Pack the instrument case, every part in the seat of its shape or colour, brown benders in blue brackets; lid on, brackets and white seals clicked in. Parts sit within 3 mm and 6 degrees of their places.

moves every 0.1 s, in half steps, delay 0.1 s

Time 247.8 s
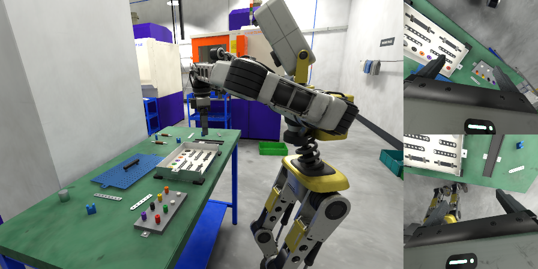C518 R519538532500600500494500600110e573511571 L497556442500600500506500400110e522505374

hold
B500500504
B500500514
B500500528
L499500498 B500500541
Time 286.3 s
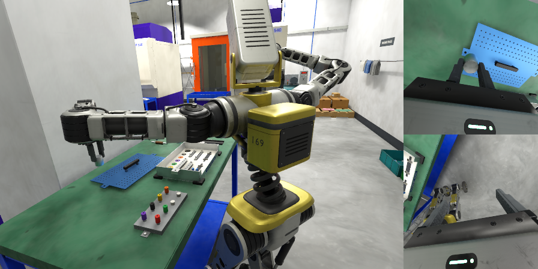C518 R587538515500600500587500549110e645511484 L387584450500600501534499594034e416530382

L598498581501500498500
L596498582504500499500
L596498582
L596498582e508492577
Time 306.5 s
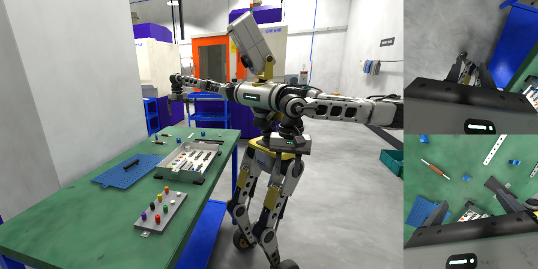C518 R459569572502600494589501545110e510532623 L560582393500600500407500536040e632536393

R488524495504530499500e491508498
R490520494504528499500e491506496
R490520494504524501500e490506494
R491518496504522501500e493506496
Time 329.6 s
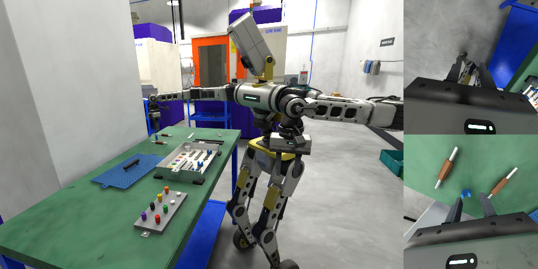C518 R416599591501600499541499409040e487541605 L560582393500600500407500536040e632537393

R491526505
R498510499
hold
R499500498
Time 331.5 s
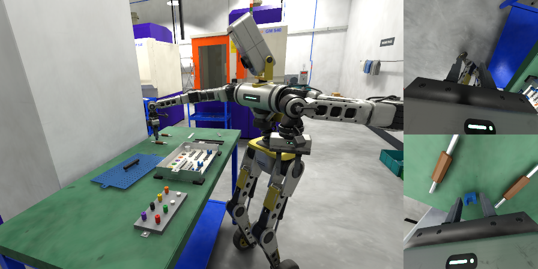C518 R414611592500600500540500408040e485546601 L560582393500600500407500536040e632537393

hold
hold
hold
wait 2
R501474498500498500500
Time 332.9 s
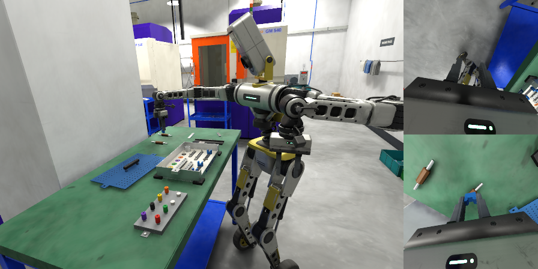C518 R433592568502600501557500418025e491540609 L560582393500600500407500536040e632537393

R579502402499476496500
R582502404501476496500
R582502404500476494500e473502470
R579500402500476494500
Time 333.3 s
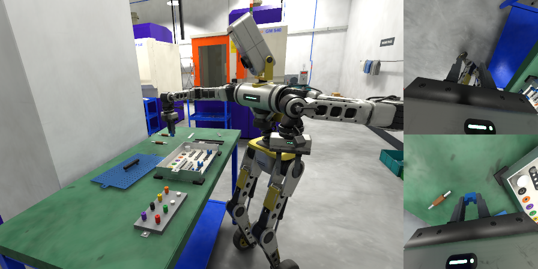C518 R451592547504600503570499429025e489541606 L560582393500600500407500536040e632537393

R578500403501476496500
R578502405501476496500
R579500407501476496500
R579500407501478496500
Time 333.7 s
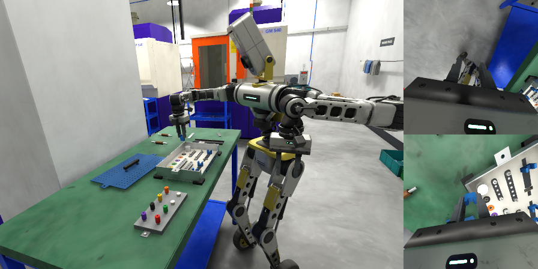C518 R468592526507600505582497443025e481543595 L560582393500600500407500536040e632537393

R579502407501478498500
R578506405501480498500
R577512407501482498500e475510391
R572528414501484498500
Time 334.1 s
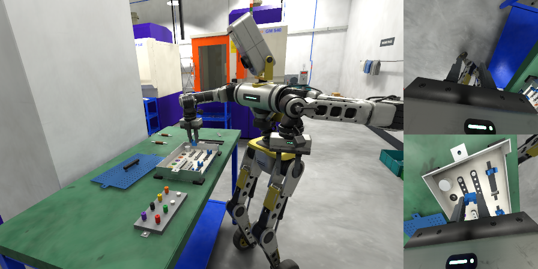C518 R485593505508599508590496457025e472547575 L560582393500600500407500536040e632537393

R561544426499486498500
R539550452499492498500
R516546481499496498500
R503528495
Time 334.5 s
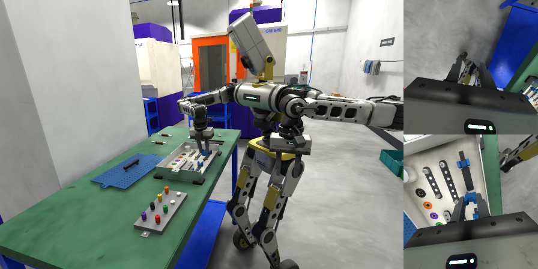C518 R497602492508599510594496465025e471552556 L560582393500600500407500536040e632537393

hold
R500500500
hold
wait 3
R501500502
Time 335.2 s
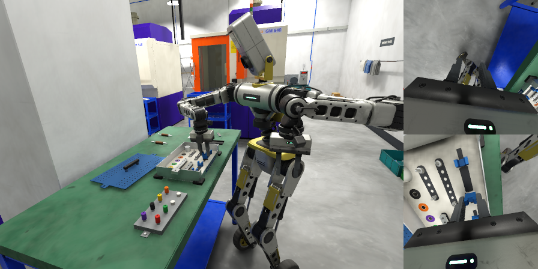C518 R497605491509599509594495465025e471553555 L560582393500600500407500536040e632537393

hold
hold
hold
R500504500
R500508500500498500500
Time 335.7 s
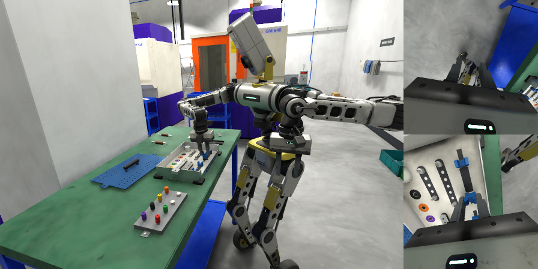C518 R497605492509599509594495465025e471553556 L560582393500600500407500536040e632537393

R500508500
R500506500
R498504499
R496502499498500501500
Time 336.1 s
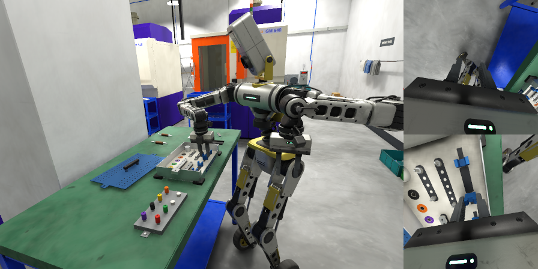C518 R497606492509599509594495466025e471554556 L560582393500600500407500536040e632537393

R498504499495500505500
R501508502490500511500
R501512502489500511500
R501512502490500509500
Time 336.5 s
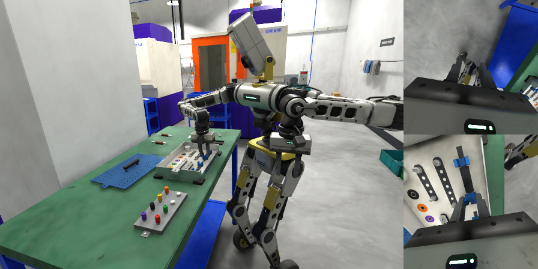C518 R497607492504600504594498466025e472554557 L560582393500600500407500536040e632537393

R501514502493500506500
R500516500
R500512500
hold
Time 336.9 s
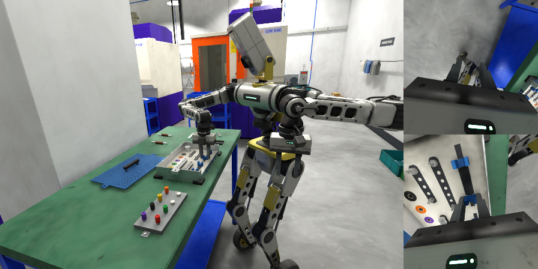C518 R497610492500600500594500467025e472556559 L560582393500600500407500536040e632537393

hold
R498504501
R498498501
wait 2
R498498501500500500514
R498498501500500500508
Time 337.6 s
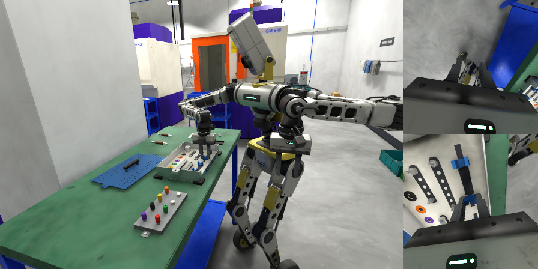C518 R497610492500600500594500467026e472556559 L560582393500600500407500536040e632537393

R500498500
hold
hold
hold
R498472501500498500500
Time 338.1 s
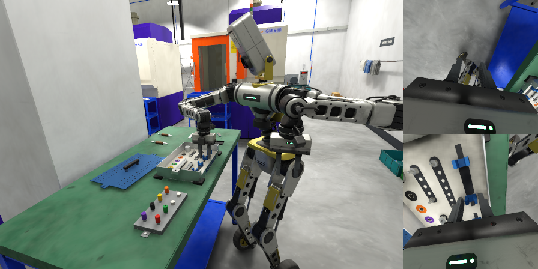C518 R497609492500600500594500467033e472555560 L560582393500600500407500536040e632537393

R492446508500494500500
R464444536500484500500
R437458566502472499500
R421476583502462499500
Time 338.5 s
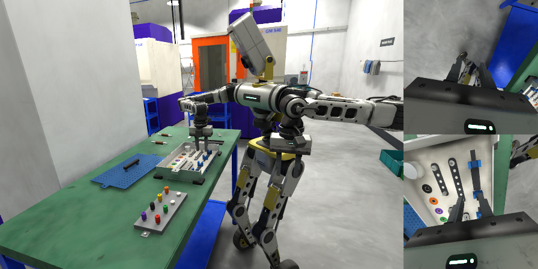C518 R491599497500600500597500475033e471551564 L560582393500600500407500536040e632537393

R417490586500456500500
R417498586500450500500
R417500586500446500500
R415502587500444500500
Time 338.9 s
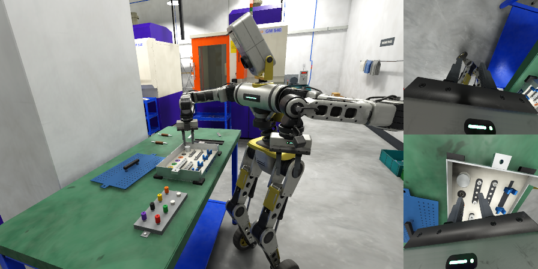C518 R473597516500600500600500510033e476546586 L560582393500600500407500536040e632537393

R415502585500444500500
R417500584500444500500
R417500586501442502500
R417500586501442502500
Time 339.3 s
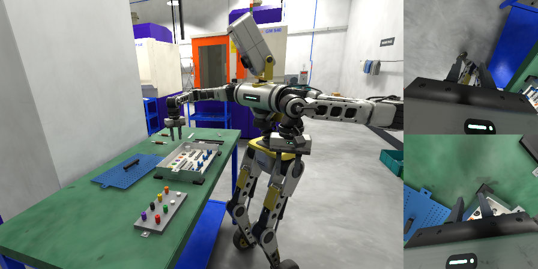C518 R455597535501600500587500550033e484543600 L560582393500600500407500536040e632537393

R417500584501444502500e516484523
R417502584500448500500e509488512
R417506586502452499500
R421522583502458501500
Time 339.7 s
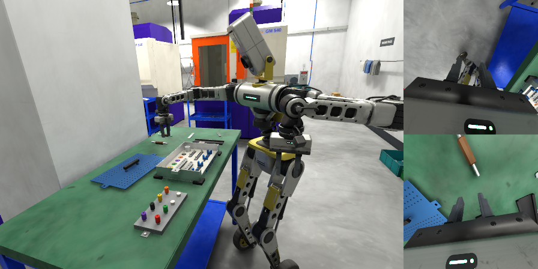C518 R436597555501600499560500580033e488541605 L560582393500600500407500536040e632537393

R428536573501464502500
R453544548500474500500
R477544521501484502500
R493528506
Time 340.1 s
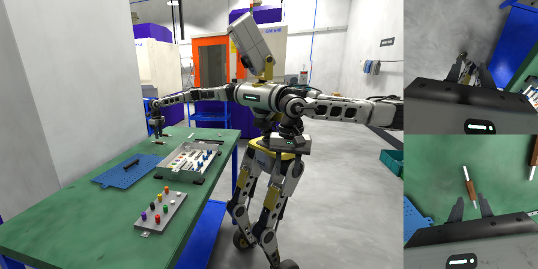C518 R423605568501600500540500592033e486543603 L560582393500600500407500536040e632537393

hold
R499500498
R499500498
R499504498
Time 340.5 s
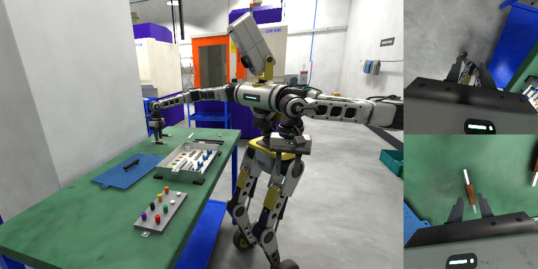C518 R423608569500600500538500592033e486543603 L560582393500600500407500536040e632537393

R502516499
R502530499
R500534500
R500528500
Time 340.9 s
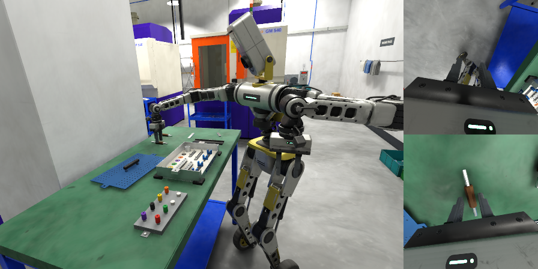C518 R423612568500600500539500592033e486545602 L560582393500600500407500536040e632537393

R501516502
hold
R500500500
R500500500500500500467
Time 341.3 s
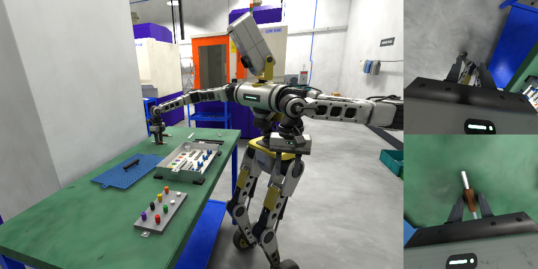C518 R423615569500600500539500592033e486546602 L560582393500600500407500536040e632537393

hold
hold
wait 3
R503472495500504500500
R507444488500510500500
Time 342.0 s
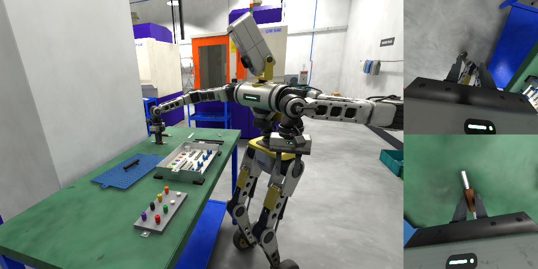C518 R423615569500600500539500592018e486546602 L560582393500600500407500536040e632537393

R521428463500518500500
R539426436499528498500
R553444413499534498500
R562468401500538500500
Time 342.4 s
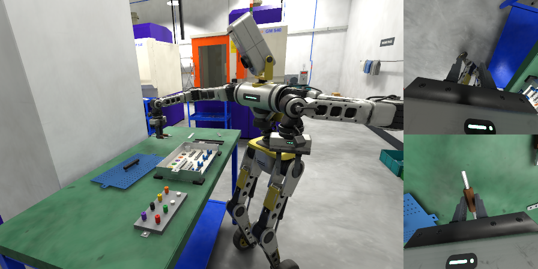C518 R428601561500600500551500586018e486542603 L560582393500600500407500536040e632537393

R565486396500542500500e481496476
R567496395499546498500
R567500393499548498500
R565500396500550500500
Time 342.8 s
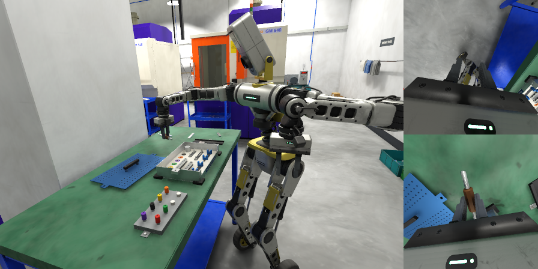C518 R442596538500600500575500566018e482542598 L560582393500600500407500536040e632537393

R565500396500550500500
R565500396499550498500
R565500396498550501500
R566500398498550501500
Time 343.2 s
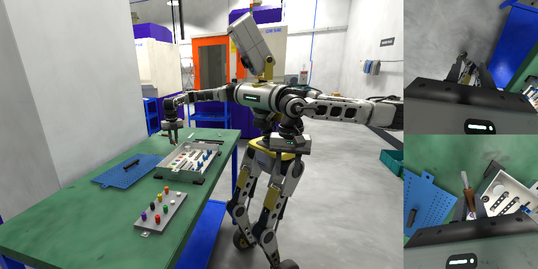C518 R456597515500600501594499534018e475544584 L560582393500600500407500536040e632537393

R566500398500548500500
R565500396500546500500e484504401
R565500394500544500500
R565502396500542500500
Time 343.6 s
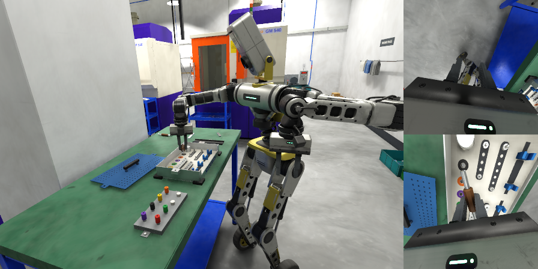C518 R471597492500600501600500498018e470547564 L560582393500600500407500536040e632537393

R564510398498536501500
R558520408498530501500
R541532437498520499500
R520538468498512501500
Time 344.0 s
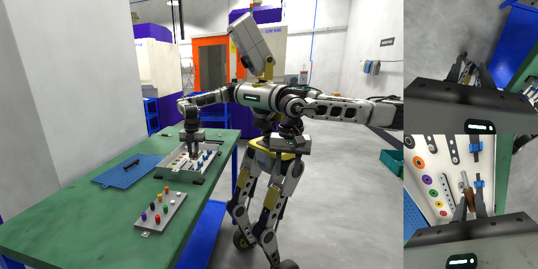C518 R485599470500600501596500471018e472549540 L560582393500600500407500536040e632537393

R506526490
hold
hold
hold
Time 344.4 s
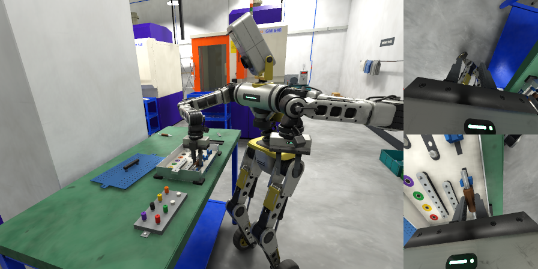C518 R488605466500600500594500466018e474552536 L560582393500600500407500536040e632537393

R498504501501500498500
R498508501501498498500
R500510500499498498500
R500510500
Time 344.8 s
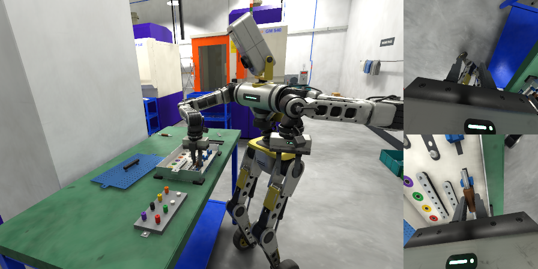C518 R487605466501600501594499466018e474552536 L560582393500600500407500536040e632537393

R500512500
R500510500
R500508500
R500508500
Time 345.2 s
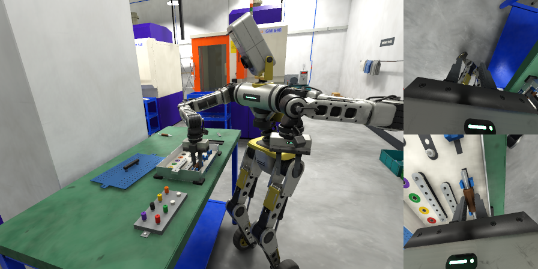C518 R487608466501600500594499466018e474554537 L560582393500600500407500536040e632537393

hold
hold
hold
R500500500500500500515
R500500500500500500508
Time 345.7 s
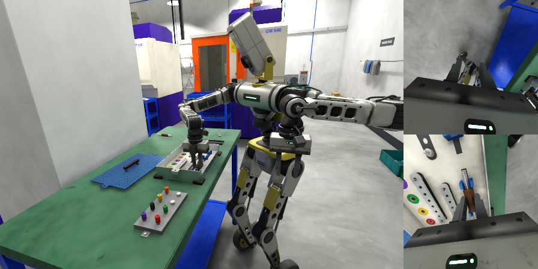C518 R487609466501600500594499466018e474554537 L560582393500600500407500536040e632537393

hold
hold
hold
hold
R497472505500498500500
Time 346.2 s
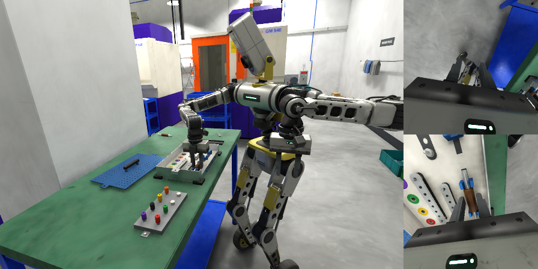C518 R487609466501600500594499466026e474554537 L560582393500600500407500536040e632537393

R492444517500494500507
R478436551500486500500
R463444586500480500500
R452464608500474500500
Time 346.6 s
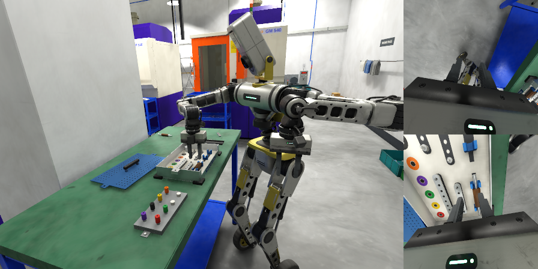C518 R484598473501600500596499474033e472549542 L560582393500600500407500536040e632537393

R448484617502472499500
R449494619502468499500
R449498619500466500500
R449500619500464500500
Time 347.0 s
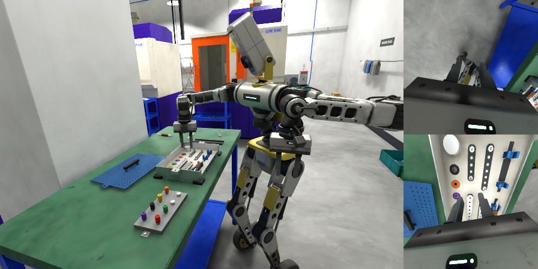C518 R473594499501600500600499496033e471546567 L560582393500600500407500536040e632537393

R449502619502462499500
R448500617502462499500
R448500617500460500500
R448500617500460500500
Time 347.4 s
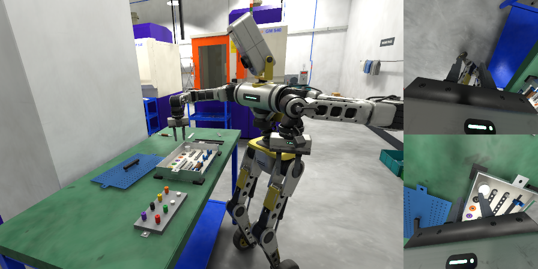C518 R462594525501600500597499524033e479544592 L560582393500600500407500536040e632537393

R448500617502460499500
R448500617501460502500
R448500617501460502500
R448500617502460499500
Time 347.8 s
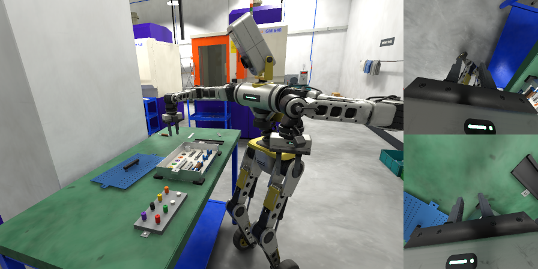C518 R450594551500600500585500552033e491541609 L560582393500600500407500536040e632537393

R448500617500460500500
R448500617500462500500
R448500617501464502500
R448506617501466502500
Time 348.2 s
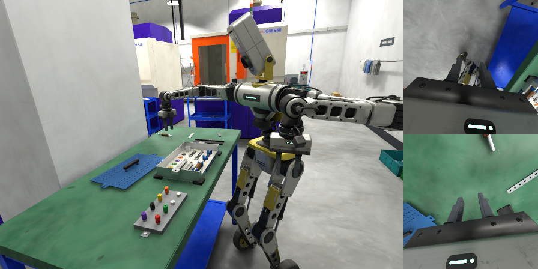C518 R439594577501600500567500574033e499538616 L560582393500600500407500536040e632537393

R448512617502470499500
R452532608502474499500
R459550594501476502500
R473556561501482502500
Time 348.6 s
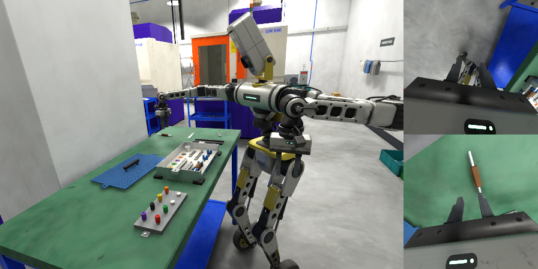C518 R428599602501600500550500587033e499539616 L560582393500600500407500536040e632537393

R488550526502490501500
R497532505
hold
hold
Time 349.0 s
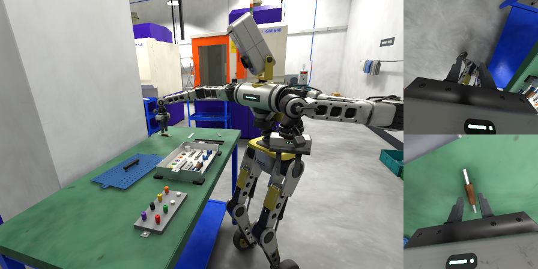C518 R426607608500600500544500590033e497541614 L560582393500600500407500536040e632537393

hold
R499516498500498500500
R500532500
R500534500e493500496
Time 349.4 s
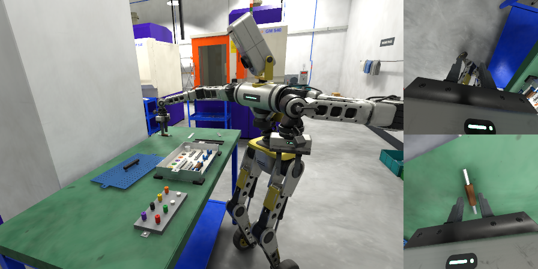C518 R426610608500600500543500590033e497541614 L560582393500600500407500536040e632537393

R502528499
R499514498
R500506500
hold
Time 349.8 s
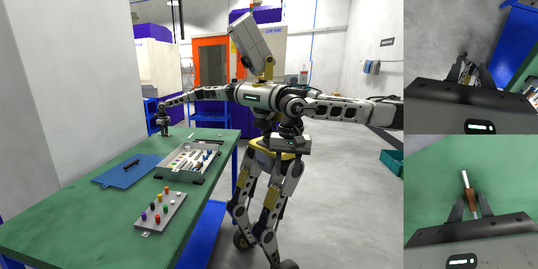C518 R426615608500600500543500590033e496542613 L560582393500600500407500536040e632537393

hold
R502500499500500500466
hold
R500500500
hold
